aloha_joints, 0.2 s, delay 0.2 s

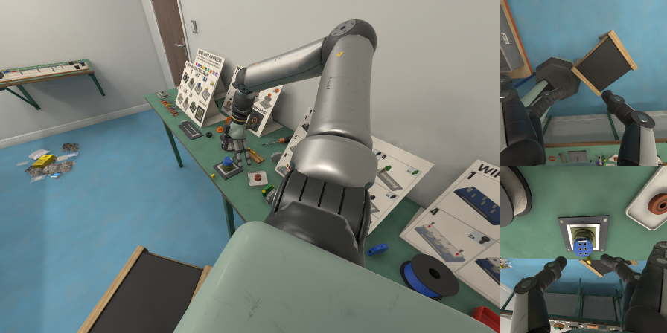R joints -5 115 -20 97 -46 30 -49, 444 -576 101, 21 19 -96, -90 43 -11, 53, tips 0 -36 145, 23 101 130, 0 34 147, -23 102 130. L joints 138 30 -123 119 -66 33 -41, 454 149 214, 0 0 -100, 82 -57 0, 57, tips 0 38 145, 23 -102 130, 0 -36 146, -23 -99 133. Torso joints 657. Base. Head -63 43. Camera 91 -75 589, 33 -65 -69, -89 -46 0
[2.411, 0.531, -2.142, 2.073, -1.146, 0.570, -0.720, 0.45, 0.000, 0.038, 0.145, 0.023, -0.102, 0.130, 0.000, -0.036, 0.146, -0.023, -0.099, 0.133, -0.079, 2.005, -0.355, 1.688, -0.802, 0.523, -0.864, 0.42, 0.000, -0.036, 0.145, 0.023, 0.101, 0.130, 0.000, 0.034, 0.147, -0.023, 0.102, 0.130, 0.657, 0.000, 0.000, 0.000, -1.094, 0.756]

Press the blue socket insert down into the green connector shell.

[2.410, 0.531, -2.142, 2.074, -1.146, 0.570, -0.720, 0.45, 0.000, 0.039, 0.144, 0.023, -0.102, 0.130, 0.000, -0.036, 0.146, -0.023, -0.103, 0.129, -0.171, 1.956, -0.309, 1.657, -0.773, 0.504, -0.882, 0.42, 0.000, -0.036, 0.145, 0.023, 0.103, 0.129, 0.000, 0.034, 0.147, -0.023, 0.103, 0.130, 0.657, 0.000, 0.000, 0.000, -1.093, 0.756]
